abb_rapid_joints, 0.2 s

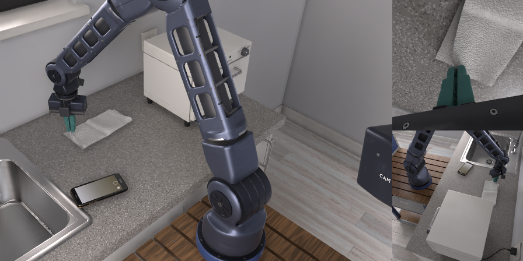R joints 4 25 17 114 -11 41 68, 763 20 49, 2 0 -100, -76 -66 -1, 3. Camera -256 597 934, 50 -61 -61, -74 -67 7
MoveAbsJ [4.5,24.9,16.5,114.2,-10.7,41.2,67.6], vmax, fine, tool0;
g_MoveTo 2.6;

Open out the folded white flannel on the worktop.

MoveAbsJ [2.4,18.6,14.2,118.8,-7.5,41.3,78.7], vmax, fine, tool0;
g_MoveTo 0.4;
